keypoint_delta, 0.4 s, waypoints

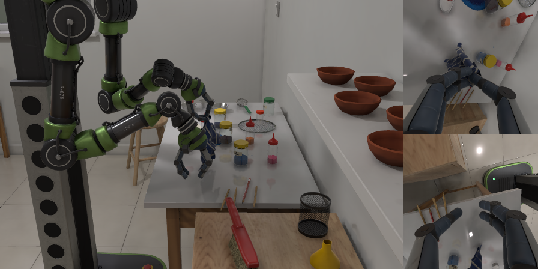R -33 606 1191, 0 100 0, -99 0 17, 30, tips 0 -24 145, 12 23 146, -12 23 146. L 5 519 1480, 36 92 16, 89 -39 25, 0, tips 0 6 142, 12 -7 144, -12 -6 144. Base. Camera 728, 0 37 93, 100 1 0

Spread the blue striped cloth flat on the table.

R500500500504500499495500500t500500500i500500500m500500500 L464537451477512483476507483t500484491i500513494m500511495 B500500500
